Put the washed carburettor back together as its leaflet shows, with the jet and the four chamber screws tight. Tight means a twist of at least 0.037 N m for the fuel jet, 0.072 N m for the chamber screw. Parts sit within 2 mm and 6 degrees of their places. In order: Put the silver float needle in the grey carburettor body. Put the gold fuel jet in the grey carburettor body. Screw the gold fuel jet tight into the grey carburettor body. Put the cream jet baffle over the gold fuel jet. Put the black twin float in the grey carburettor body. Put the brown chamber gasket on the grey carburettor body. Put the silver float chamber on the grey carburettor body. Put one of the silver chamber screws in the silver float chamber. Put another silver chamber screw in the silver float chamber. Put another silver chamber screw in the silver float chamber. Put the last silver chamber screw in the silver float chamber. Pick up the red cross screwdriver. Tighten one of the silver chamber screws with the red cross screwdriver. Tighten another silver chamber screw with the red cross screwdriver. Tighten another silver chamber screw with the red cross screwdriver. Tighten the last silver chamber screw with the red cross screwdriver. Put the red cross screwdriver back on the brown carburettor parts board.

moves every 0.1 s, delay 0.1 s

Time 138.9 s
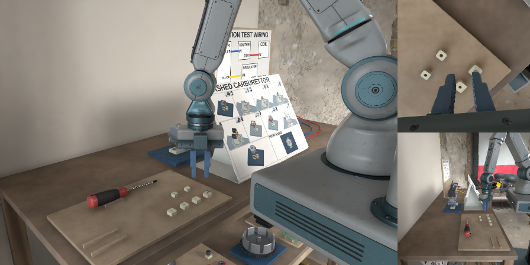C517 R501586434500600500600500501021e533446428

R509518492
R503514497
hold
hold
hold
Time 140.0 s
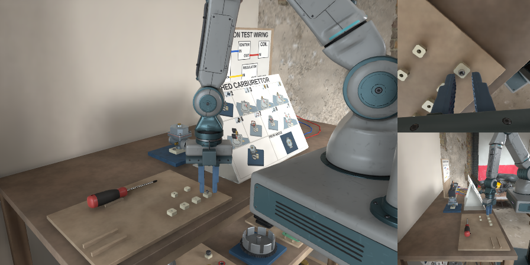C517 R505594431501600500600499501021e526450426

R500502500
hold
R500500500500500500479
hold
hold
hold
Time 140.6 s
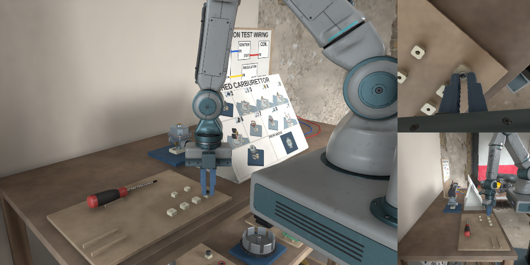C517 R505595431501600500600499501008e525451426

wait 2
R500492501
R499483502
R496470506
R493462510500502500500
R486463520500511500500
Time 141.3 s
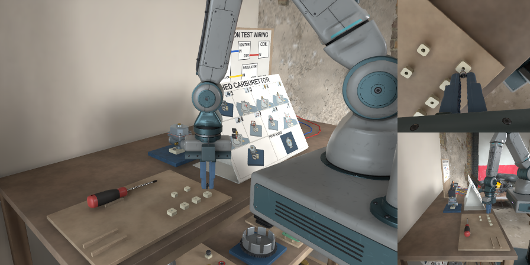C517 R504589432500600500600500501008e530447426

R480471529500520500500
R474481539500526500500
R472486545500528500500
R471488548500529500500e493510516
R470487549500528500500
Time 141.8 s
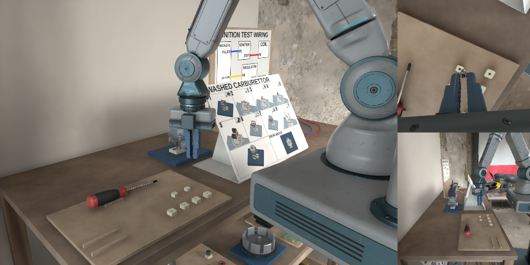C517 R492575450501600500593499463008e537444430

R471487549500528500500
R472488549500528500500
R475489550501529500500
R477490552501529500500
R477489553501529500500
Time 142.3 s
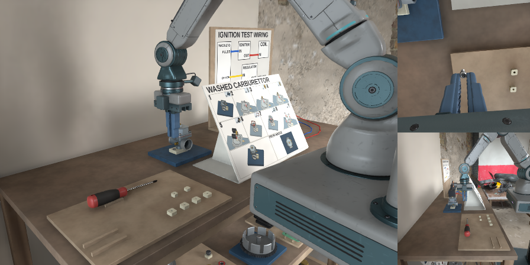C517 R479569472501600499567499426008e531450436

R479489555500528500500
R485492555500528501500
R492496555501528501500
R497499550501526500500
R499501542500522500500
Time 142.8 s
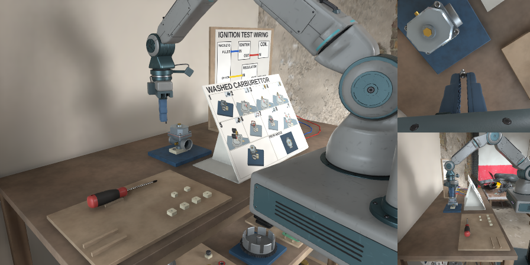C517 R470565499500600499523499403008e524462446

R501510529500514500500
R503518517501507500500
R504522506
R503520500
R503513499
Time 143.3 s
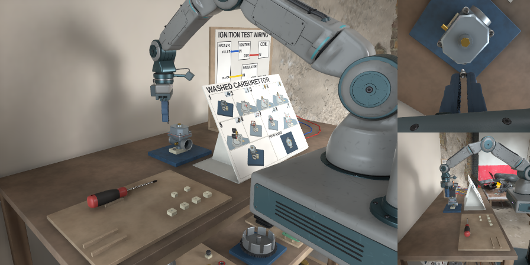C517 R471572513501600499500499400008e520473453

hold
hold
hold
R500500499498500501500
R499501499496500501500
R499502500496500501500
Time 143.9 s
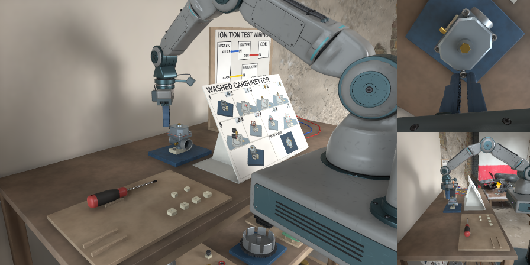C517 R471574512500600499501499400008e520473453

R499503500496500501500
R500504500
R500506500
R500506500
R499506500
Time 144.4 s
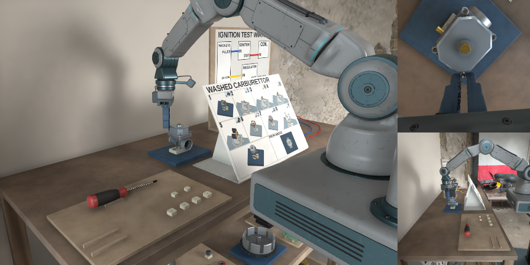C517 R471576512499600493501493400008e521476456

R499505500
R500505499
R500504499
hold
hold
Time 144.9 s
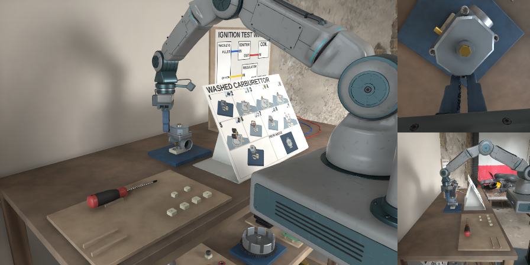C517 R471578512499600494501494400008e520477457

hold
R499499500500500501515
R499499500500500501508
R500500500500500500500
hold
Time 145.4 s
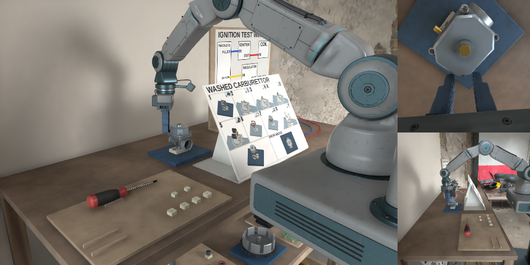C517 R470578512498600494501494400016e520477457

R500499500
R500493500
R500485500
R499478496
R498476490500499500506
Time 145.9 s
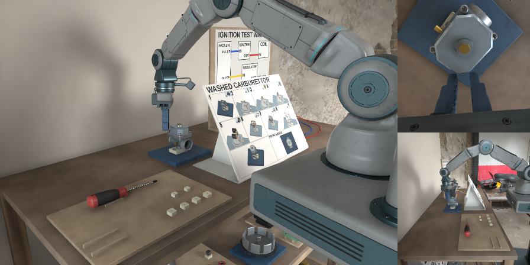C517 R470575512499600494501494400016e521474455

R494482481500496500500e504484489
R491492473500493500500
R487501463501490500500
R485507455501488500503
R482508450501487500500
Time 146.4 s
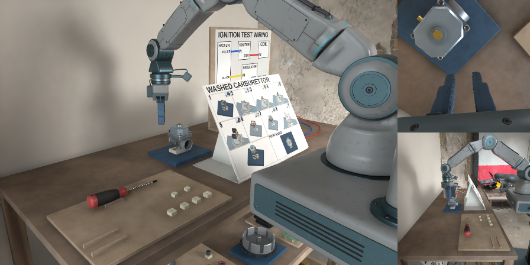C517 R467569501499600494509494401022e522468450

R482509450501487500503
R480508451501487500500
R480508450501487500503
R481508449501487500500
R483508448501487500503
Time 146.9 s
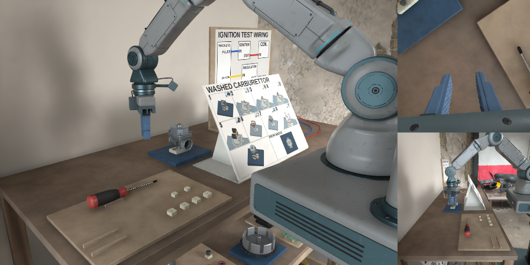C517 R458574476500600496532496405031e517464437

R482508447500487500500
R481509446500487500504
R480510445501486500500
R481509445501487501503
R480508447501487501500e489505478
